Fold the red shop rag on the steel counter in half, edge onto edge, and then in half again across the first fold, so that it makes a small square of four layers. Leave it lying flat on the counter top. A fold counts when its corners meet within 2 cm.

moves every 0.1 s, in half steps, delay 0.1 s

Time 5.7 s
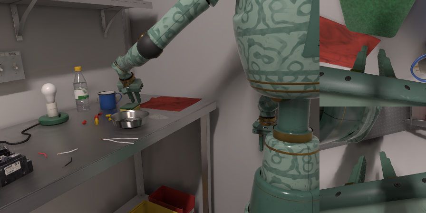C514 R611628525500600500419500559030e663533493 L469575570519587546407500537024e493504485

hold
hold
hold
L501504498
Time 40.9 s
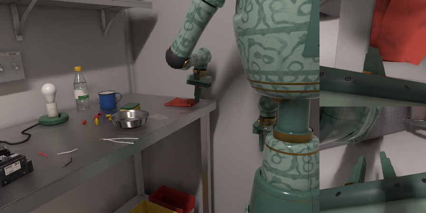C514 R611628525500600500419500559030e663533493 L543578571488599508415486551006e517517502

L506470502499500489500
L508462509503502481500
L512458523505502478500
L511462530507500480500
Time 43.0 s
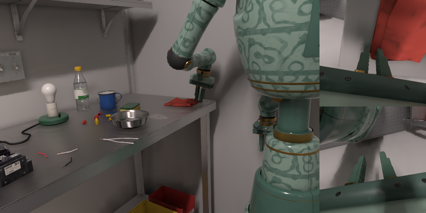C514 R611628525500600500419500559030e663532493 L545578570482598512416479551015e518518502

L485508508503500505495
L484508510
L491506505503500503500
hold
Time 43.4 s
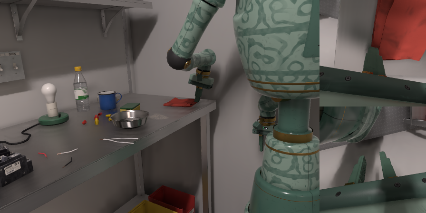C514 R611628525500600500419500559030e663533493 L543578572480597513417476550000e518517502

hold
hold
L501492498498500493509
L504476501497500485515
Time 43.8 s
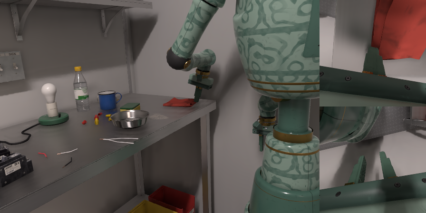C514 R611628525500600500419500559030e663533493 L543578572479597515417474550000e518517502

L505464509498502477500
L504460517497502472507
L504460527497502469500
L501462530497500472500
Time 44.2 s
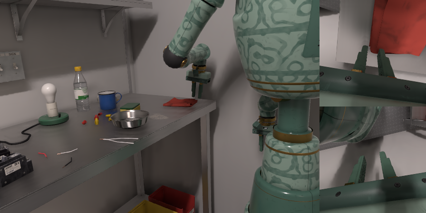C514 R611628525500600500419500559030e663533493 L544572574494599513415488551022e514515502

L501476521498500483500
hold
hold
L501498498
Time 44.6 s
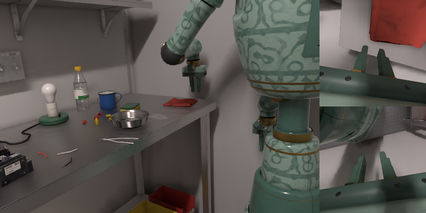C514 R611628525500600500419500559030e663533493 L544567578507599511414500552022e513513504

L497500495501498498494
L478504476508492496500
L459506456516486493488
L449508442520484491500
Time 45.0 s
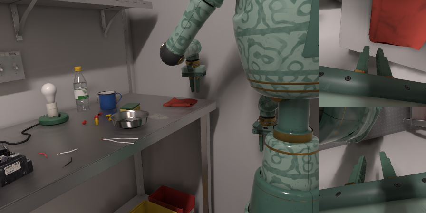C514 R611628525500600500419500559030e663533493 L542567576508599514413500549016e511513501

L449508442520482491497
L451508444519482490500e460490401
L454508449518484491500
L470504467511490496500
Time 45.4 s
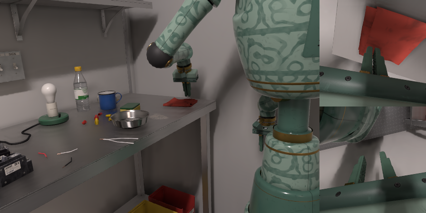C514 R611628525500600500419500559030e663532493 L531569564512595530407500537004e500512479

hold
L500500500500500500500
hold
L500502497
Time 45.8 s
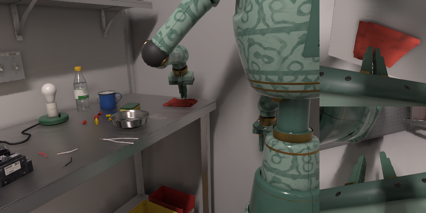C514 R611628525500600500419500559030e663532493 L527569560512593535405500533004e497511472

L499516489
L497532482
L498532483
L498522490
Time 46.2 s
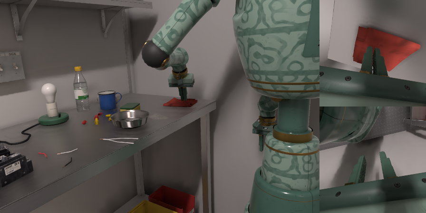C514 R611628525500600500419500559030e663532493 L526573558512593535406500533004e498511471

L496512492
L496504492
L496500489
L496500489
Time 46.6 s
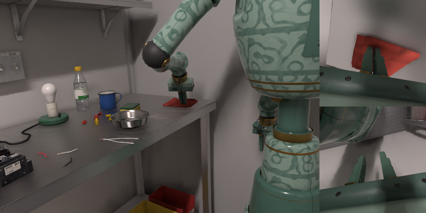C514 R611628525500600500419500559030e663532493 L526576556512593535406500533004e498511469

hold
hold
hold
L498498496
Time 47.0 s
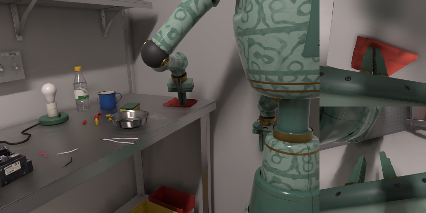C514 R611628525500600500419500559030e663532493 L525576554512593535406500533004e497511468

L498498493
L497494495
L498486499
L503472505
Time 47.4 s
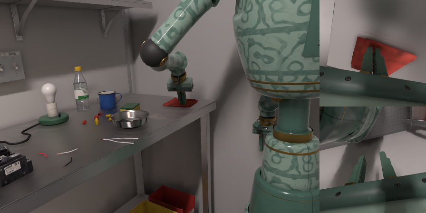C514 R611628525500600500419500559030e663532493 L525576553512593535406500533004e496510467

L505460509
L505470507
hold
hold
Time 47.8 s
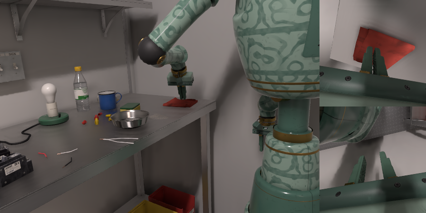C514 R611628525500600500419500559030e663532493 L525569555512593535406500533004e495508468

hold
L506472518493500502519
L511444537486500504537
L513432547482500506500
L511432546482500506526
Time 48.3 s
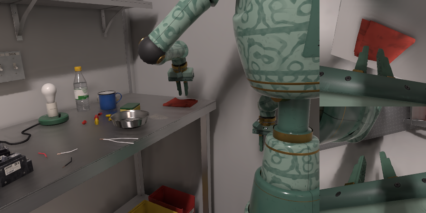C514 R611628525500600500419500559030e663532493 L526564559511595530406500533034e495508474

L513432544482500506500
L511438540482500506500
L507460526
L504484508
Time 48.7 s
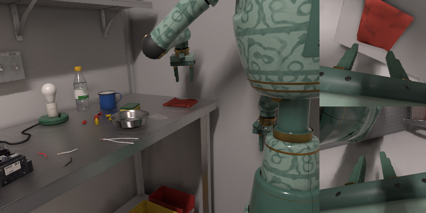C514 R611628525500600500419500559030e663532493 L529550568506598517406500533060e496505493

hold
hold
hold
hold
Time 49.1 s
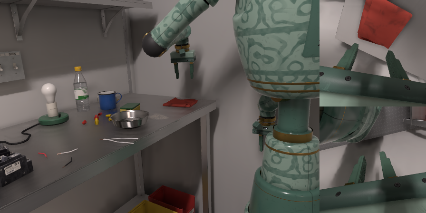C514 R611628525500600500419500559030e663532493 L529548569506598516406500533060e497504495

hold
hold
hold
L500500500
